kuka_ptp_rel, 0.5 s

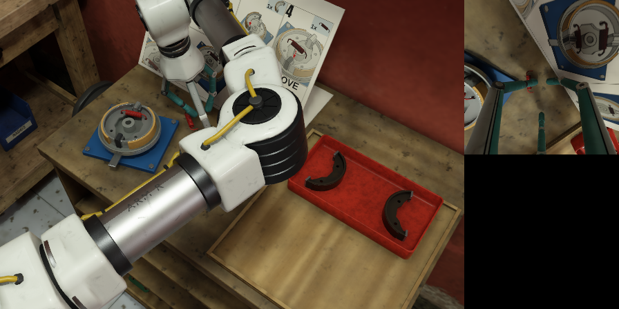R joints 107 30 -105 81 -92 82 -56, 650 -126 24, 14 -13 -98, 28 -94 17, 65, tips 0 -16 199, 16 9 200, -71 41 200. Torso joints 255. Base. Camera 43 -523 858, 52 28 -81, 47 -88 0

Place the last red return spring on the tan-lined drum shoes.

PTP_REL {A1 0.23, A2 0.33, A3 0.37, A4 1.88, A5 0.23, A6 0.05, A7 1.03}
GRIP(65.4)
